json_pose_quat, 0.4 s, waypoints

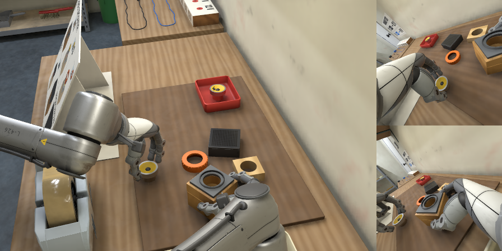R 574 108 49, -36 79 -50, 91 41 0, 66, tips 12 10 134, 26 91 136, 7 92 135, -11 92 131. L 468 242 50, 1 2 -100, -74 -67 -2, 47, tips 13 -18 134, 25 -82 136, 7 -81 135, -11 -44 71. Base. Camera 341 -431 668, 25 75 -61, 93 -35 -5
{"right": {"position": [0.574, 0.108, 0.049], "rotation": [0.422, -0.469, -0.727, -0.272], "gripper": 0.066, "thumb": [0.012, 0.010, 0.134], "index": [0.026, 0.091, 0.136], "middle": [0.007, 0.092, 0.135], "ring": [-0.011, 0.092, 0.131]}, "left": {"position": [0.468, 0.242, 0.050], "rotation": [0.011, -0.913, 0.407, -0.003], "gripper": 0.047, "thumb": [0.013, -0.018, 0.134], "index": [0.025, -0.082, 0.136], "middle": [0.007, -0.081, 0.135], "ring": [-0.011, -0.044, 0.071]}, "base": [0.000, 0.000, 0.000]}

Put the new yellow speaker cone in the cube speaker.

{"right": {"position": [0.573, 0.107, 0.047], "rotation": [0.420, -0.473, -0.726, -0.270], "gripper": 0.051, "thumb": [0.013, 0.055, 0.123], "index": [0.023, 0.065, 0.132], "middle": [0.006, 0.078, 0.133], "ring": [-0.011, 0.086, 0.130]}, "left": {"position": [0.468, 0.243, 0.047], "rotation": [0.013, -0.913, 0.407, -0.007], "gripper": 0.023, "thumb": [0.014, -0.030, 0.133], "index": [0.026, -0.072, 0.135], "middle": [0.006, -0.074, 0.134]}}
